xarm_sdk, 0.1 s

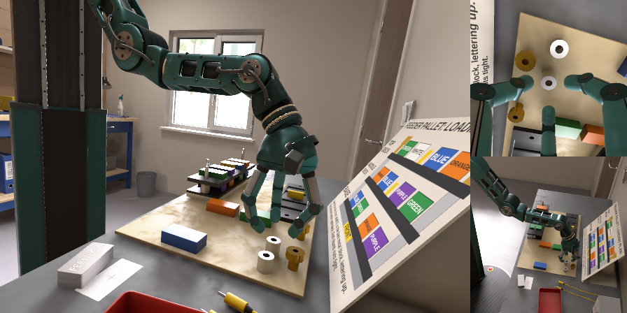R 592 172 65, 0 0 -100, -99 -15 0, 44, tips 0 -30 153, 27 15 152, -27 15 152. Base. Camera 799 -158 235, -69 71 -17, 70 71 10
arm.set_servo_cartesian([591.5, 171.6, 64.7, -180.0, 0.1, -81.2])
arm.set_gripper_position(256)
arm.move_thumb(0.0, -30.2, 152.7)
arm.move_index(26.7, 15.4, 152.2)
arm.move_middle(-26.5, 15.3, 152.2)
base.move(0.0, 0.0, 0.0)

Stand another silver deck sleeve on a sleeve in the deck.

arm.set_servo_cartesian([591.2, 172.1, 54.6, -179.9, 0.1, -81.2])
arm.set_gripper_position(188)
arm.move_thumb(0.0, -25.1, 152.6)
arm.move_index(19.9, 11.3, 152.2)
arm.move_middle(-22.1, 12.6, 152.2)
base.move(-0.1, 0.0, 0.0)
